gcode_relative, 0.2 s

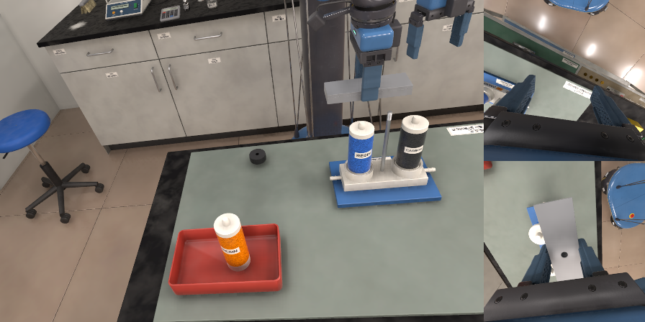R 631 -236 222, 0 0 -100, -96 28 0, 46. L 518 -12 196, 0 0 -100, 0 100 0, 94. Camera 1149 -540 594, -74 7 -67, 24 96 -17

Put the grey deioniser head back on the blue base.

T1 G91 G1 X26.0 Y9.9 Z0.0 A0.0 B0.0 C0.0 S35.9
